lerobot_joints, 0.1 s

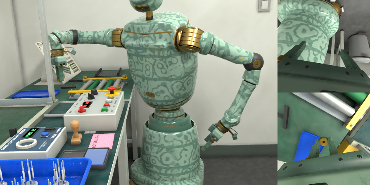R joints 112 72 -91 116 129 -113 -88, 480 -354 855, 1 -1 -100, 20 98 -1, 26. L joints -49 44 -18 97 141 -21 30, 28 258 485, 23 -59 -78, 93 37 -1, 110. Torso joints 164. Base. Camera 1315 1020 1165, -70 -67 -25, -68 73 -4
{"right_j1.pos": 112.4, "right_j2.pos": 72.1, "right_j3.pos": -91.3, "right_j4.pos": 115.7, "right_j5.pos": 129.4, "right_j6.pos": -113.0, "right_j7.pos": -87.9, "right_grip.pos": 24, "left_j1.pos": -48.9, "left_j2.pos": 43.5, "left_j3.pos": -18.4, "left_j4.pos": 96.6, "left_j5.pos": 141.1, "left_j6.pos": -21.1, "left_j7.pos": 30.2, "left_grip.pos": 100, "t1.pos": 164.5, "forward.pos": 0.0, "left.pos": 0.0, "turn_left.pos": 0.0}

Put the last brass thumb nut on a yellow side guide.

{"right_j1.pos": 111.4, "right_j2.pos": 64.6, "right_j3.pos": -90.3, "right_j4.pos": 118.8, "right_j5.pos": 129.9, "right_j6.pos": -112.2, "right_j7.pos": -87.2, "right_grip.pos": 15, "left_j1.pos": -48.9, "left_j2.pos": 43.5, "left_j3.pos": -18.4, "left_j4.pos": 96.5, "left_j5.pos": 141.1, "left_j6.pos": -21.2, "left_j7.pos": 30.1, "left_grip.pos": 100, "t1.pos": 164.7, "forward.pos": 0.2, "left.pos": -0.1, "turn_left.pos": 0.0}
